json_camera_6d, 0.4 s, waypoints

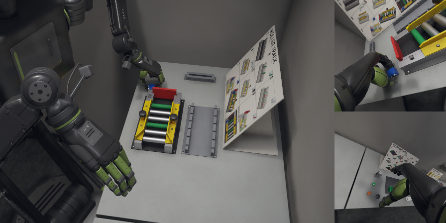R -126 123 759, -1 72 70, 88 33 -33, 96, tips 15 -12 123, 21 106 124, 4 106 125, -13 107 122, -28 104 102. L -64 -103 1493, -2 72 70, -100 -1 -2, 27, tips 15 -25 125, 24 -69 125, 6 -66 125, -10 -40 66, -21 -39 60. Base. Camera 991, 1 -72 -70
{"right": {"position": [-0.126, 0.123, 0.759], "rotation": [0.466, -0.612, 0.639, 0.885, 0.332, -0.326], "gripper": 0.096, "thumb": [0.015, -0.012, 0.123], "index": [0.021, 0.106, 0.124], "middle": [0.004, 0.106, 0.125], "ring": [-0.013, 0.107, 0.122], "little": [-0.028, 0.104, 0.102]}, "left": {"position": [-0.064, -0.103, 1.493], "rotation": [0.005, 0.697, -0.717, -1.000, -0.009, -0.016], "gripper": 0.027, "thumb": [0.015, -0.025, 0.125], "index": [0.024, -0.069, 0.125], "middle": [0.006, -0.066, 0.125], "ring": [-0.010, -0.040, 0.066], "little": [-0.021, -0.039, 0.060]}, "base": [0.000, 0.000, 0.000]}

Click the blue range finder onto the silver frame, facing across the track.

{"right": {"position": [-0.126, 0.123, 0.759], "rotation": [0.466, -0.613, 0.638, 0.885, 0.332, -0.327], "gripper": 0.096, "thumb": [0.015, -0.012, 0.123], "index": [0.021, 0.106, 0.124], "middle": [0.004, 0.106, 0.125], "ring": [-0.013, 0.107, 0.122], "little": [-0.028, 0.104, 0.102]}, "left": {"position": [-0.064, -0.107, 1.489], "rotation": [0.006, 0.697, -0.717, -1.000, -0.008, -0.016], "gripper": 0.024, "thumb": [0.014, -0.025, 0.125], "index": [0.024, -0.061, 0.126], "middle": [0.007, -0.067, 0.125], "ring": [-0.010, -0.040, 0.066], "little": [-0.021, -0.039, 0.059]}, "base": [0.000, 0.000, 0.000]}
